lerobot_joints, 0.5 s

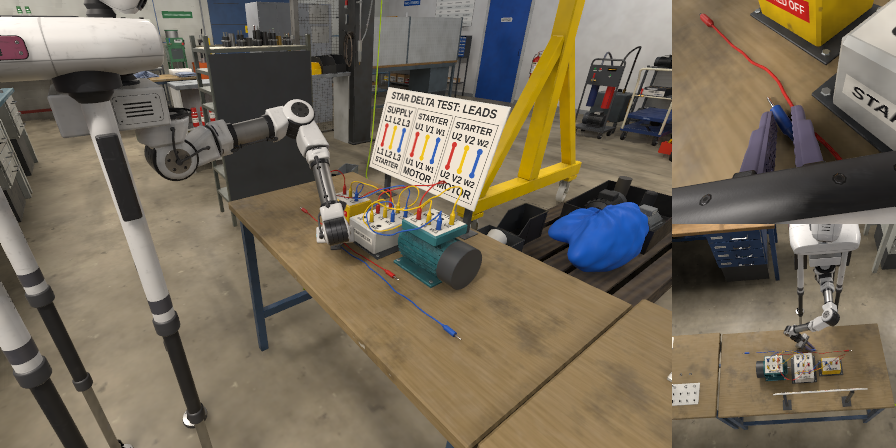R joints -4 101 130 113 -72 -104 12, 653 -111 18, 44 71 -56, 85 -52 0, 16. Torso joints 676. Base. Camera 96 -963 610, 49 74 -47, 83 -55 -1
{"j1.pos": -4.3, "j2.pos": 100.8, "j3.pos": 130.1, "j4.pos": 112.8, "j5.pos": -71.5, "j6.pos": -103.9, "j7.pos": 11.5, "grip.pos": 15, "t1.pos": 676.3, "forward.pos": 0.0, "left.pos": 0.0, "turn_left.pos": 0.0}

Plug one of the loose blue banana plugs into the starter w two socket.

{"j1.pos": -4.7, "j2.pos": 101.3, "j3.pos": 129.6, "j4.pos": 113.3, "j5.pos": -71.9, "j6.pos": -103.9, "j7.pos": 11.8, "grip.pos": 0, "t1.pos": 676.3, "forward.pos": 0.0, "left.pos": 0.0, "turn_left.pos": 0.0}
